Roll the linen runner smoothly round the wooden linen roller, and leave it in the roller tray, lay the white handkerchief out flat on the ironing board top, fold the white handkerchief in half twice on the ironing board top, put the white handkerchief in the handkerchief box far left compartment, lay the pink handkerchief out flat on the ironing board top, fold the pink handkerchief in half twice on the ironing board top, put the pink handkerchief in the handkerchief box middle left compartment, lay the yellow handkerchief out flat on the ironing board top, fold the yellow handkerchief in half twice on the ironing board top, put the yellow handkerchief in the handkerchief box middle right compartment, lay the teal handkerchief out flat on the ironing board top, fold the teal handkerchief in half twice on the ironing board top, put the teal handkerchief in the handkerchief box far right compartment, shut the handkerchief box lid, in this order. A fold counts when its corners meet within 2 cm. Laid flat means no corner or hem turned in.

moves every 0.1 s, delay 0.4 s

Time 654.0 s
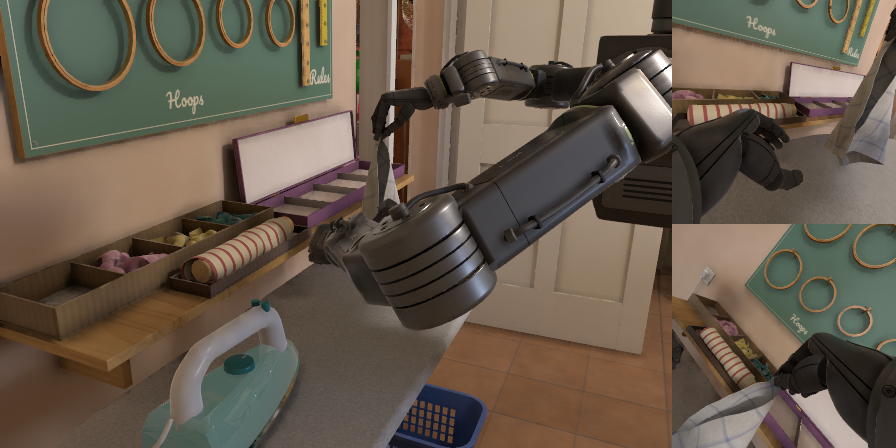C517 R518541522453588503412452508000t512538604i515543606m502539605r489539602l477540591e613523572 L502583483533560573582520447039t512487604i518435605m503435606r489434602l477433592e519543368

hold
hold
hold
hold
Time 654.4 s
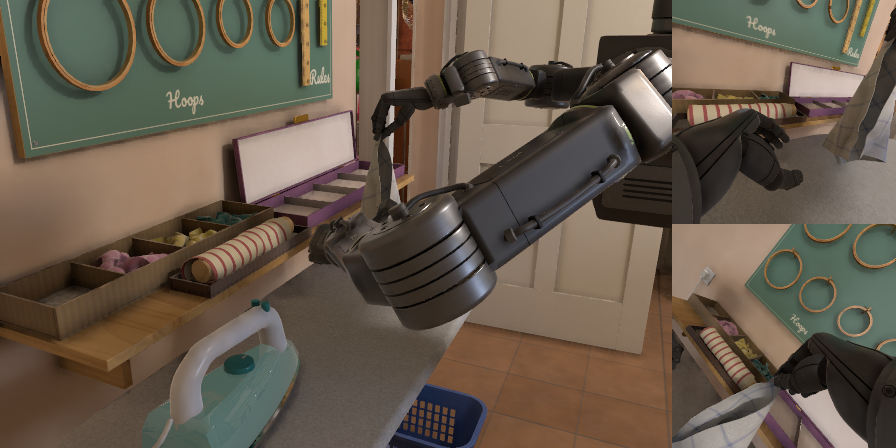C517 R518541522453588503412452508000t512538604i515543606m502539605r489539602l477540591e613523572 L502583483533560573582520447039t512487604i518435605m503435606r489434602l477433592e519543368

hold
hold
hold
hold
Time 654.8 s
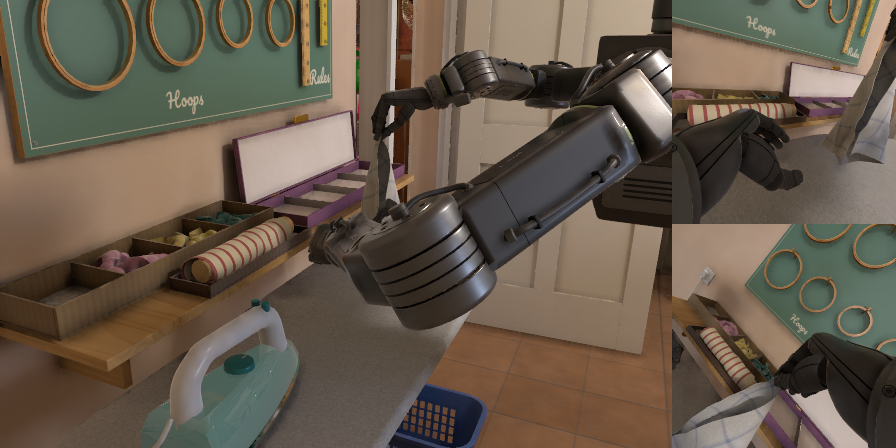C517 R518541522453588503412452508000t512538604i515543606m502539605r489539602l477540591e613523572 L502583483533560573582520447039t512487604i518435605m503435606r489434602l477433592e519543368

hold
hold
hold
hold
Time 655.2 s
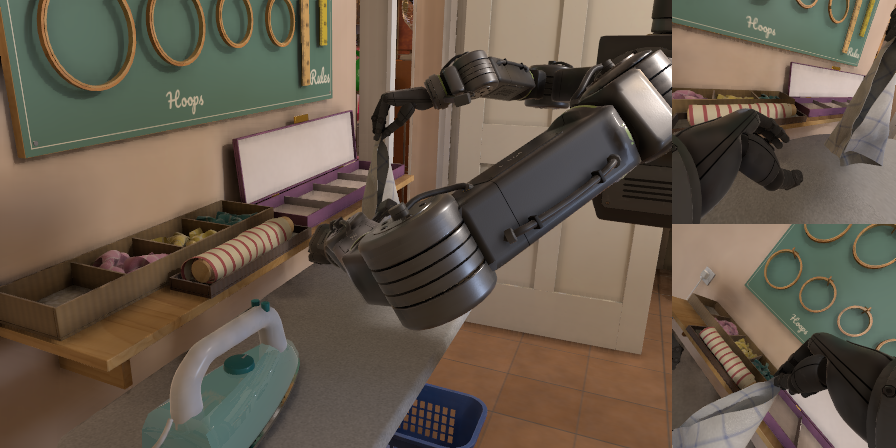C517 R518541522453588503412452508000t512538604i515543606m502539605r489539602l477540591e613523572 L502583483533560573582520447039t512487604i518435605m503435606r489434602l477433592e519543368

hold
hold
hold
hold
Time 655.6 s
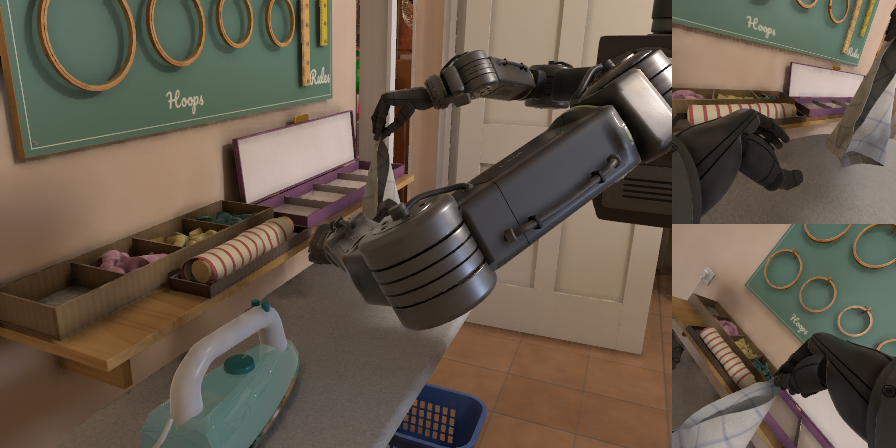C517 R518541522453588503412452508000t512538604i515543606m502539605r489539602l477540591e613523572 L502583483533560573582520447039t512487604i518435605m503435606r489434602l477433592e519543368

hold
hold
hold
hold
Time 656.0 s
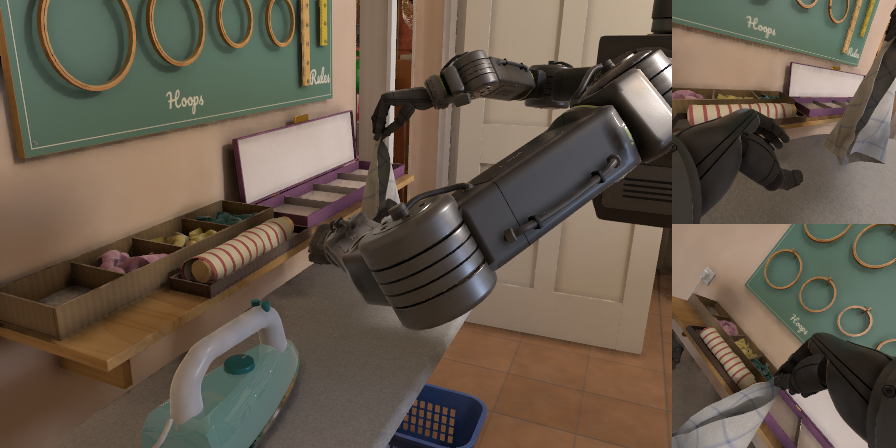C517 R518541522453588503412452508000t512538604i515543606m502539605r489539602l477540591e613523572 L502583483533560573582520447039t512487604i518435605m503435606r489434602l477433592e519543368

hold
hold
hold
hold
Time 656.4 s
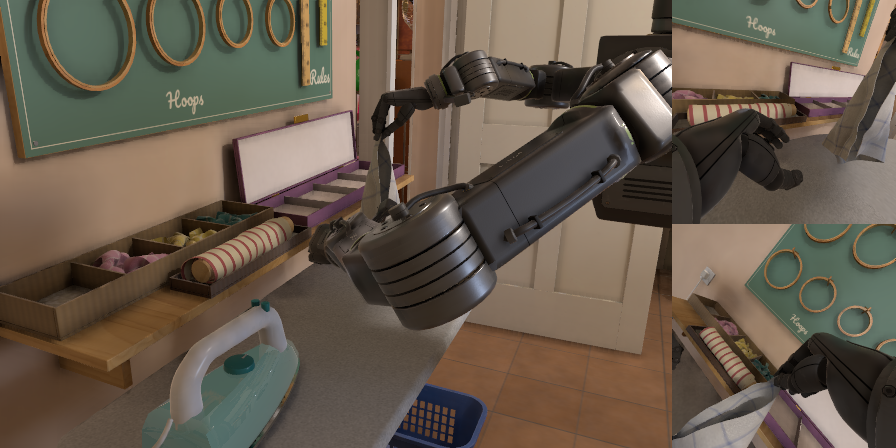C517 R518541522453588503412452508000t512538604i515543606m502539605r489539602l477540591e613523572 L502583483533560573582520447039t512487604i518435605m503435606r489434602l477433592e519543368

hold
hold
hold
hold
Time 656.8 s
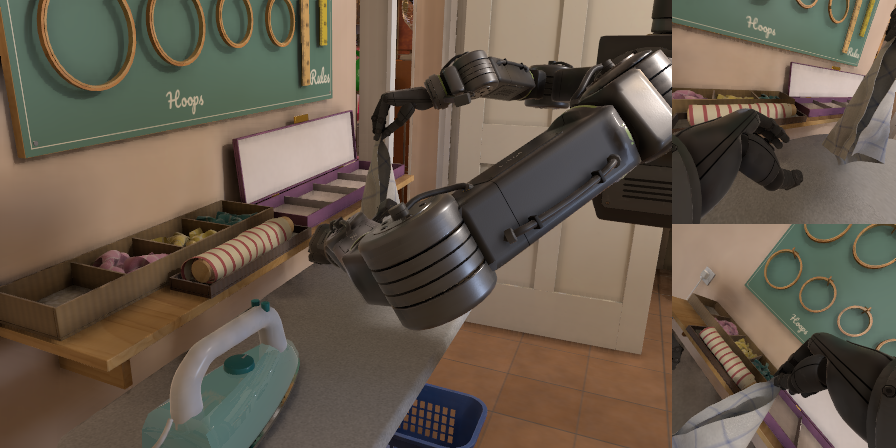C517 R518541522453588503412452508000t512538604i515543606m502539605r489539602l477540591e613523572 L502583483533560573582520447039t512487604i518435605m503435606r489434602l477433592e519543368

hold
hold
hold
hold
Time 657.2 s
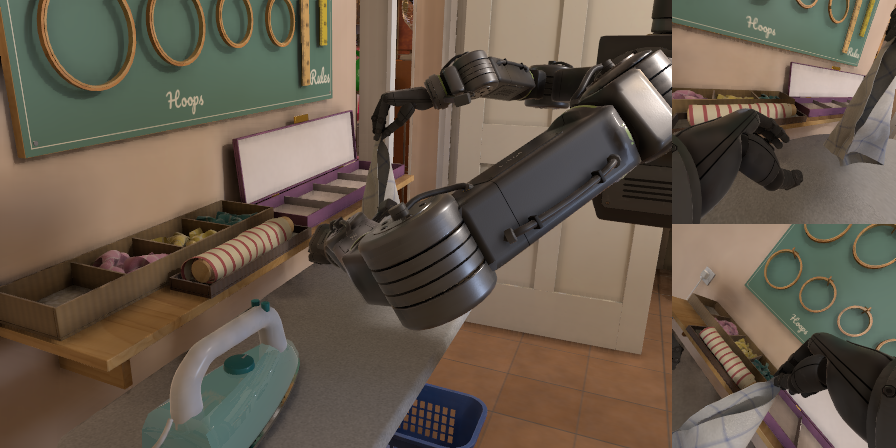C517 R518541522453588503412452508000t512538604i515543606m502539605r489539602l477540591e613523572 L502583483533560573582520447039t512487604i518435605m503435606r489434602l477433592e519543368

L507502502505496497500t501500500
L513505504509493495500t501499500m500501499r500501500l500501500
L518508507513489492500i500501500e531550498
R501500500501500500500e499496500 L519509508514488491500t500498500i500502500m500501500e538556501
L518509510515487490500t500494500i500503500m500501500r500501500l500501500e543558505
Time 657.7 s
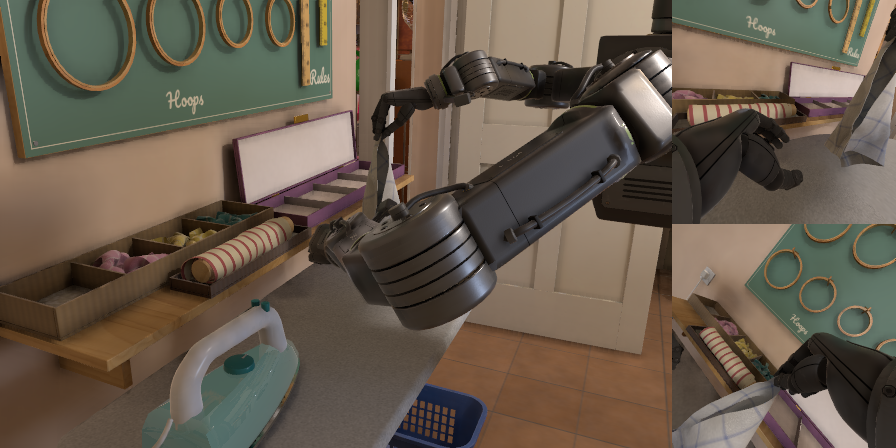C517 R518541522453588503412452508000t512538604i515543606m502539605r489539602l477540591e613523572 L502583483533560573582520447039t512487604i518435605m503435606r489434602l477433592e519543368

R501501500 L516509511515486490500t500498500i500502500r500501500l500501500e548558509
R501501499500500500500 L515509511515486490500t500494500i500504500m500502500l500501500
L515509512515486490500t500501500i500501500r500502500l500502500
L515509513515486490500
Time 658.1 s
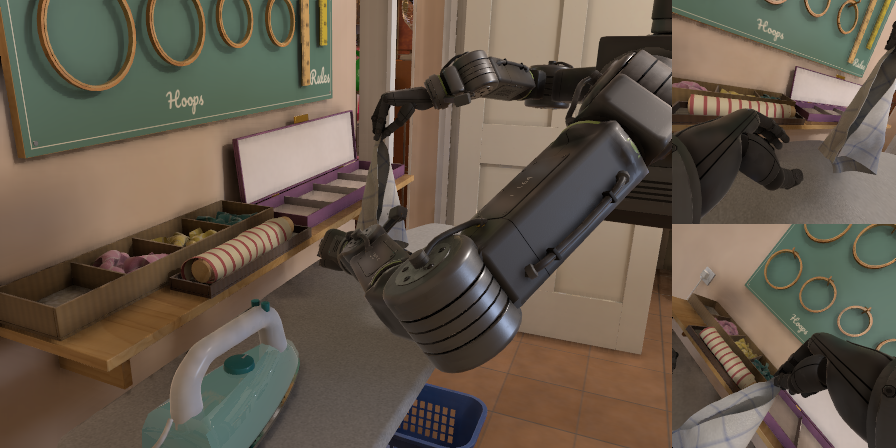C517 R518541522453588503412452508000t512538604i515543606m502539605r489539602l477540591e613523572 L506584485530550581588519456038t513486604i518435605m503436605r489435602l477433592e526555367

L514509515515486490500t500502500m500501500
L513509516515486490500
L512508517514487491500r500501500l500501500
R501500500 L511507518510490493500i500501500
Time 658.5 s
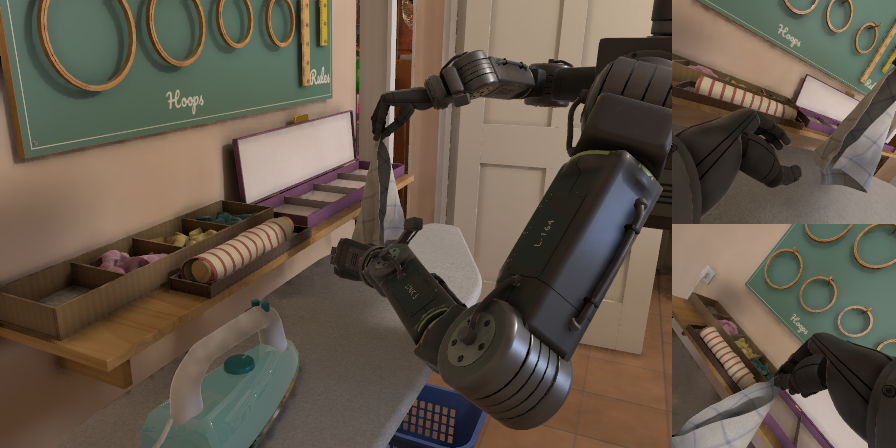C517 R518541522453588504412453508000t512538604i515543606m502539605r489539602l477540591e613522572 L510586489523534591595515471030t513481604i518439605m503437605r489436602l477435592e540572370

L510506520506494496500
L507506523t500495500i500503500m500501500
L505505525t500499500i500501500
L502504527t500495500i500503500m500501500
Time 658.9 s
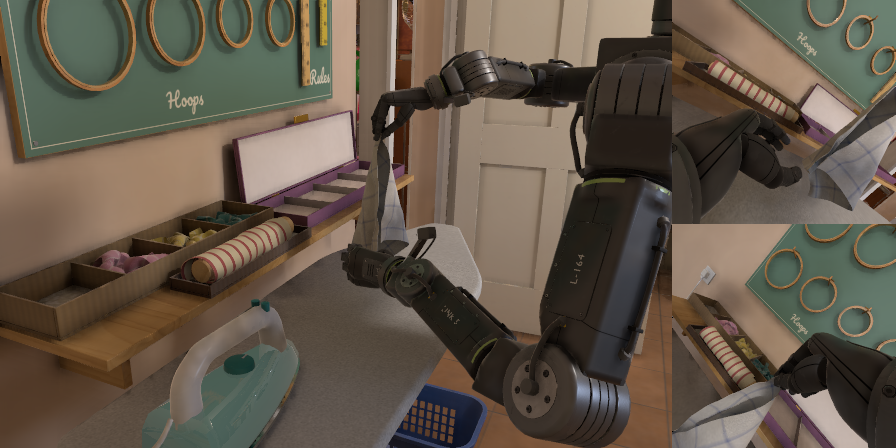C517 R518541522453588504412453508000t512538604i515543606m502539605r489539602l477540591e613522572 L514588494512517598599508486032t513483604i518438605m503438605r489438602l477436592e559586379

L501503526t500501500i500499500
L500502519
hold
hold
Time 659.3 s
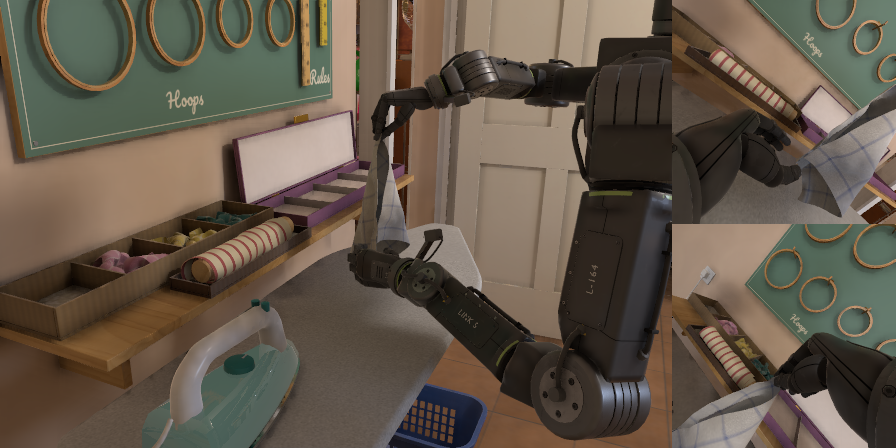C517 R518541522453588504412453508000t512538604i515543606m502539605r489539602l477540591e613522572 L516590501508512599600505492028t513481604i518440605m503439605r489438602l477437592e568590389

Lt500501500
hold
hold
hold
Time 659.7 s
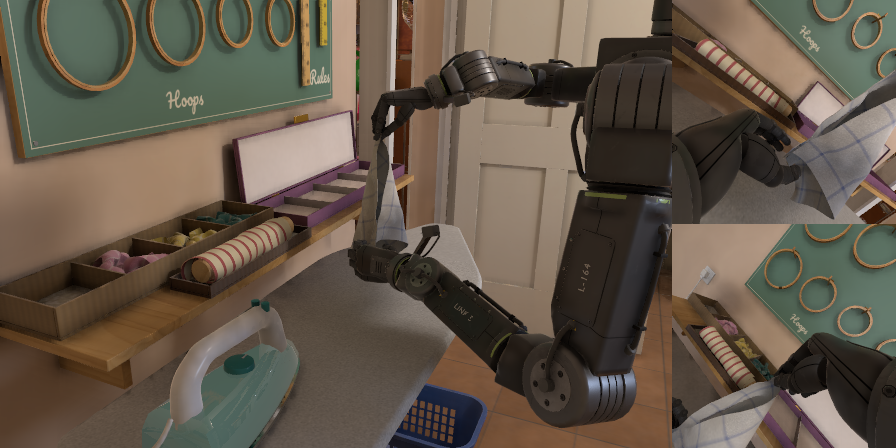C517 R518541522453588504412453508000t512538604i515543606m502539605r489539602l477540591e613522572 L516590508508512599600505492029t513481604i518440605m503439605r489438602l477437592e568592396

hold
hold
hold
hold
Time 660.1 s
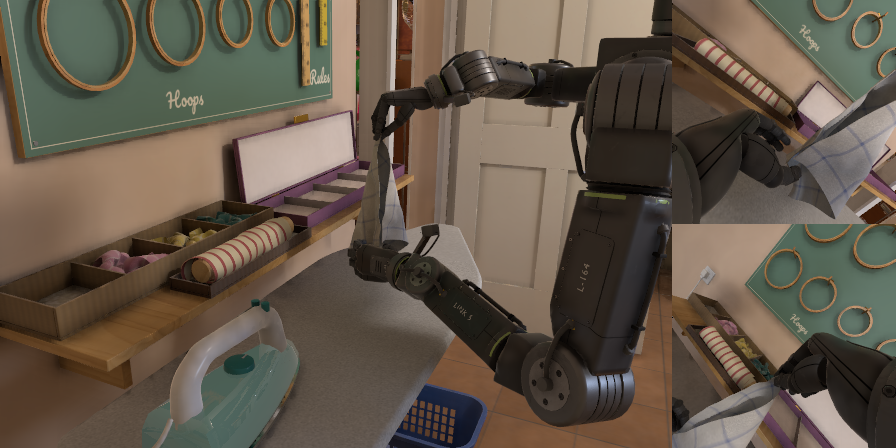C517 R518541522453588504412453508000t512538604i515543606m502539605r489539602l477540591e613522572 L516590508508512599600505492030t513482604i518439605m503439605r489438602l477437592e568592396

hold
hold
hold
hold
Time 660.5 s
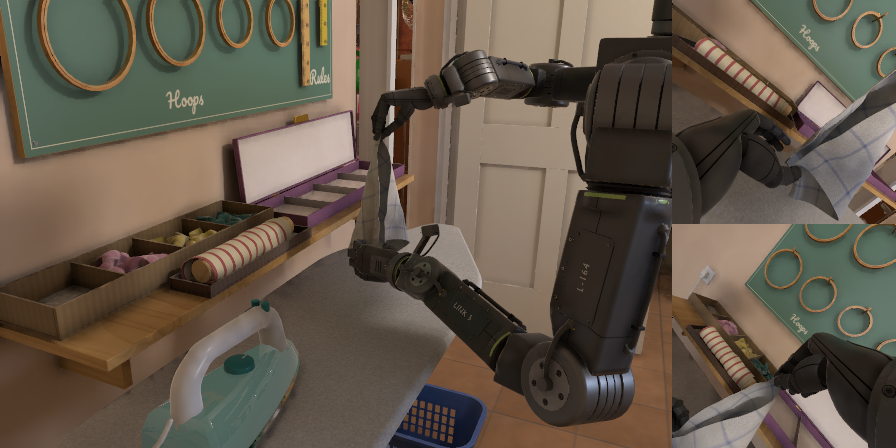C517 R518541522453588504412453508000t512538604i515543606m502539605r489539602l477540591e613522572 L516590508508512599600505492030t513482604i518439605m503439605r489438602l477437592e568592396

hold
hold
hold
hold
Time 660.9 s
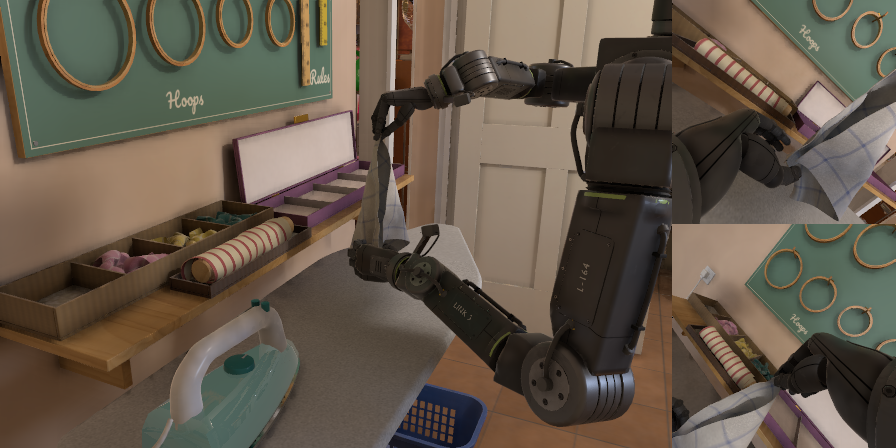C517 R518541522453588504412453508000t512538604i515543606m502539605r489539602l477540591e613522572 L516590508508512599600505492030t513482604i518439605m503439605r489438602l477437592e568592396

hold
hold
hold
hold
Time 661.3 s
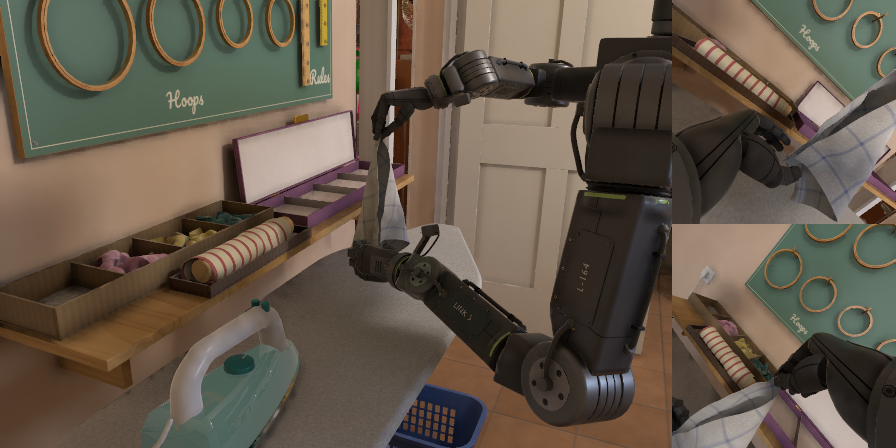C517 R518541522453588504412453508000t512538604i515543606m502539605r489539602l477540591e613522572 L516590508508512599600505492030t513482604i518439605m503439605r489438602l477437592e568592396

hold
hold
hold
hold
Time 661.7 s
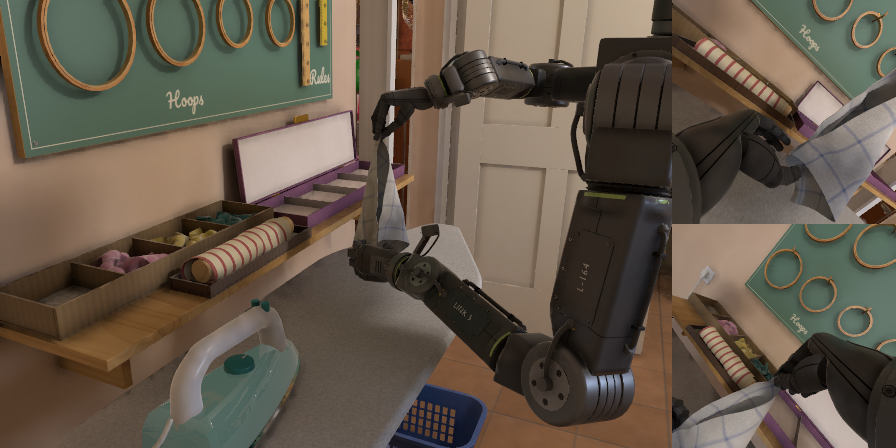C517 R518541522453588504412453508000t512538604i515543606m502539605r489539602l477540591e613522572 L516590508508512599600505492030t513482604i518439605m503439605r489438602l477437592e568592396

L501501500t500498500i500502500m500501500r500502500l500501500
L502502501t500495500i500505500m500505500r500505500l500505500
L503502502r500505500
L503502502t500493500i500505500m500506500r500506500l500507500
L503502502t500496500i500505500m500505500r500506500
L503503502t500496500i500505500m500505500r500506500l500505500
Lt500496500i500505500m500505500r500506500l500505500
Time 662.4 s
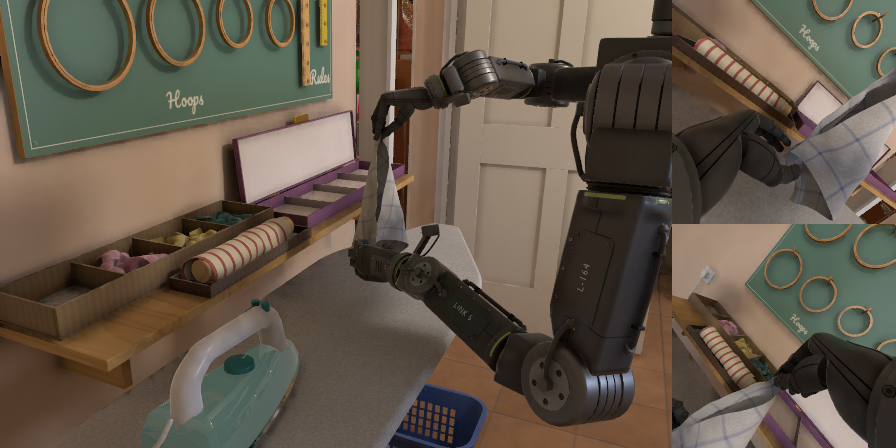C517 R518541522453588504412453508000t512538604i515543606m502539605r489539602l477540591e613522572 L516591508508512599600505492025t513479604i518442605m503442605r489441602l477439592e568592396

L503502501t500496500i500505500m500505500r500506500l500505500
Lt500496500i500505500m500505500r500506500l500505500
Lt500496500i500506500m500505500r500506500l500505500
Lt500495500i500506500m500505500r500506500l500505500
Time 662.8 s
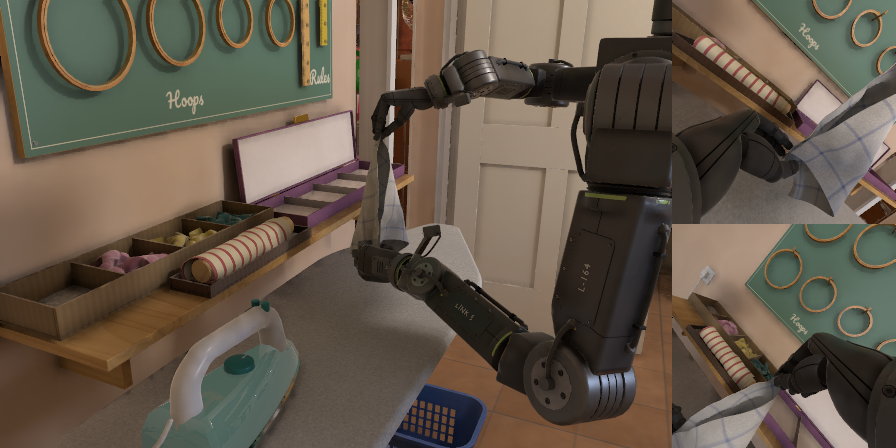C517 R518541522453588504412453508000t512538604i515543606m502539605r489539602l477540591e613522572 L517591509508512599600505492013t513474604i518448605m503448605r489449602l477446592e569592397

Lt500495500i500506499m500505500r500506500l500505500
Lt500495500i500506498m500505500r500505499l500505500
Lt500494500i500506498m500506500l500505500
Li499502499m500502499l500505500
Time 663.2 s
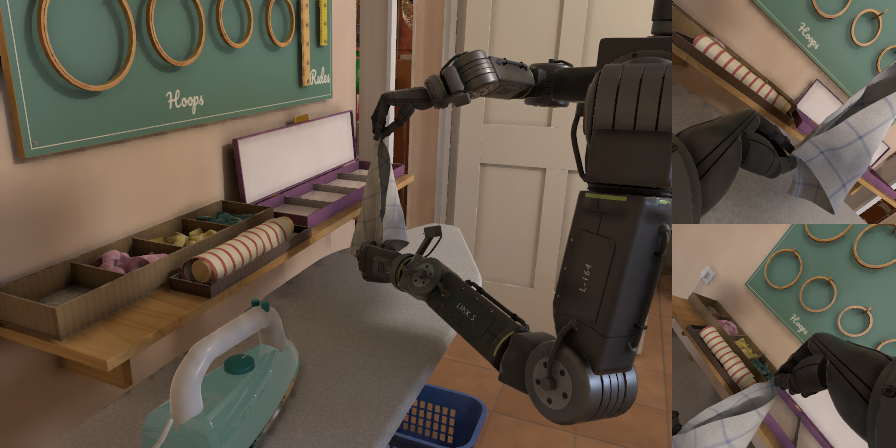C517 R518541522453588504412453508000t512538604i515543606m502539605r489539602l477540591e613522572 L517591509508512599600505492002t513469605i518454606m503454605r489456603l477452592e569592397

Lt501486495i499507497m501505497
Lt502477491i498512496m501507496
Lt503473487i498515493m501510495
Li498515494
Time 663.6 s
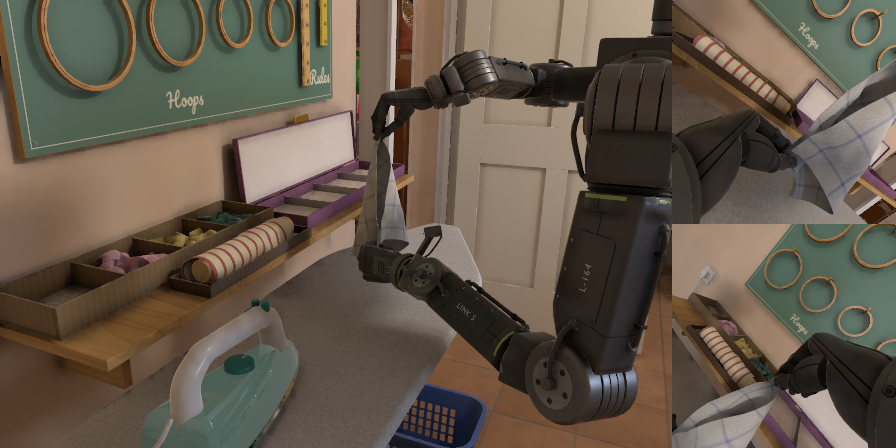C517 R518541522453588504412453508000t512538604i515543606m502539605r489539602l477540591e613522572 L517591509508512599600505492000t513469606i519457606m503458607r489461602l477458592e569592397

hold
Lt503477489m502506497
Li499516493
hold
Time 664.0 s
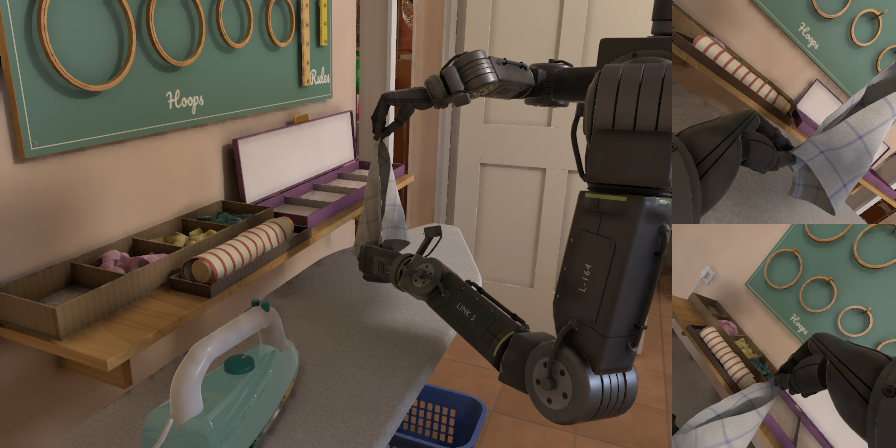C517 R518541522453588504412453508000t512538604i515543606m502539605r489539602l477540591e613522572 L517591509508512599600505492000t513464605i518457606m502460606r489461602l477461592e569592397

hold
hold
R500502502500500499500 L496496496496502504500
R498504506500501498500 L490492492491503507500e459488480
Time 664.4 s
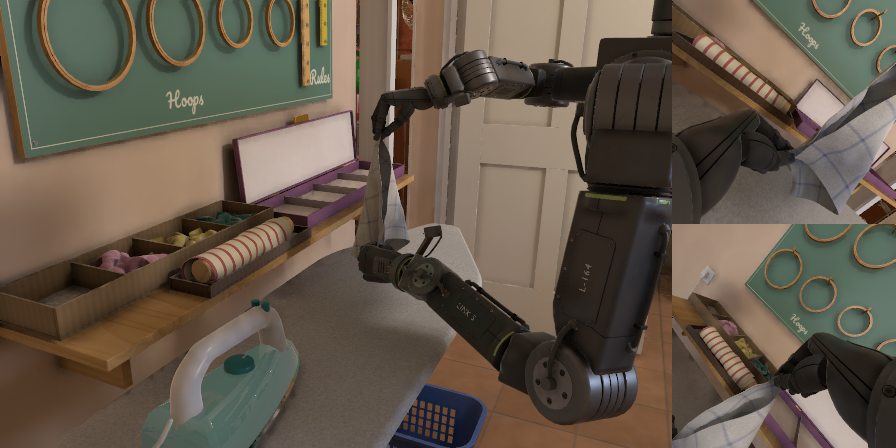C517 R518541522453588504412453508000t512538604i515543606m502539605r489539602l477540591e613522572 L517591509508512599600505492000t513463604i518456606m503461605r489461602l477461592e569592397

R497505509 L486487489487505510500e442481474
R496506510500501497500 L483486487485505510500
R496506510500501497500 L483486487484506511500
R497506509499501497500 L482486487483506511500
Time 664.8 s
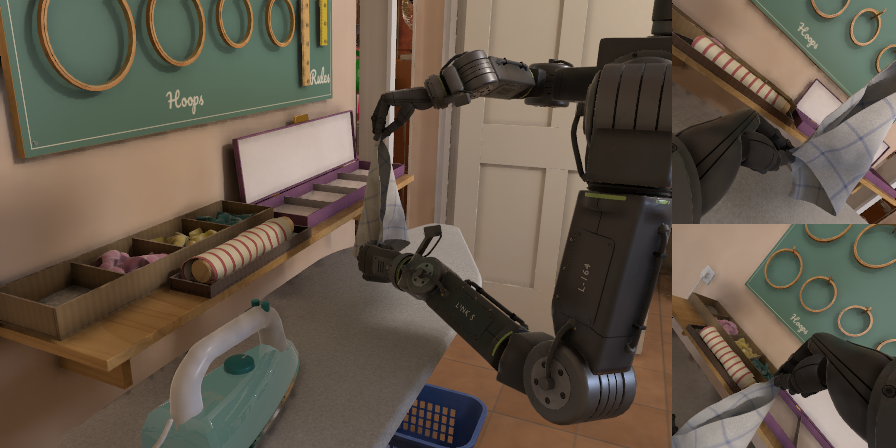C517 R518541522453588504412453508000t512538604i515543606m502539605r489539602l477540591e613522572 L517591509508514599599506491000t513463604i519456606m503461605r489461602l477461592e569592397

R497506509500501497500 L482487487483506511500
R497507510500501497500 L481486488483506511500
R497507510500501497500 L483486489484506511500
R497507510500501497500 L484486490484506511500
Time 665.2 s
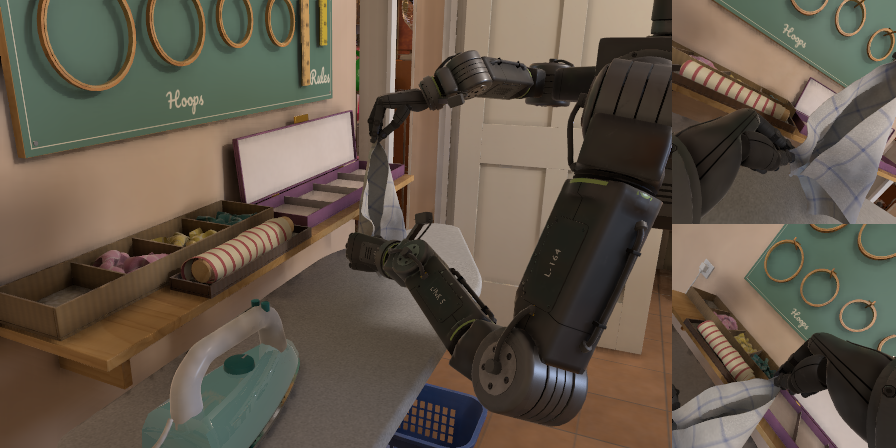C517 R517542525456590504411456509000t512538604i515543606m502539605r489539602l477540591e614522572 L512587506511530595598515484000t513462604i519456606m503461605r489461602l477461592e551586390

R497507510499501497500 L485485492484506511500
R497507510499501497500 L485484493483505511500
R496507510500502497500 L486484494483505511500
R496507509 L486483495483505511500e468460501
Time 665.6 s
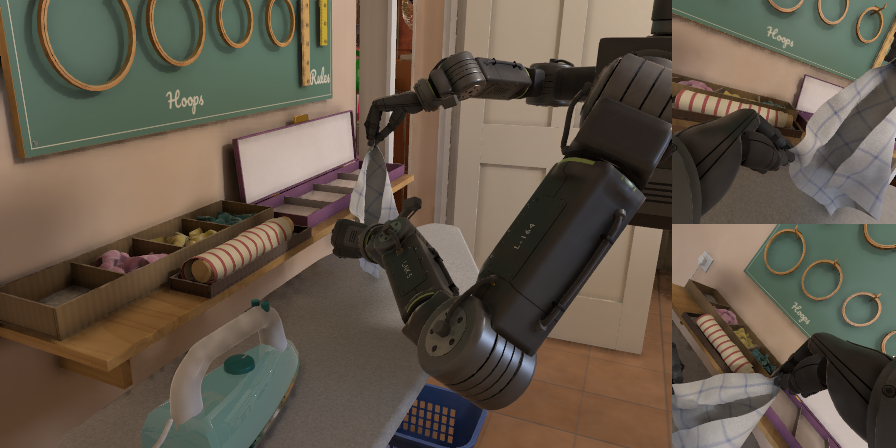C517 R516544529459591504409459510000t512538604i515544606m502539605r489539602l477540591e614522572 L506583502512547587594523475000t513462604i519456606m503462605r489461602l477461592e535575384

R496507508500501497500 L486483496483506511500
R497508508500501497500 L486482497484506511500
R497509508500501497500 L487483497484506511500
R497509508500501497500 L487483498484506511500
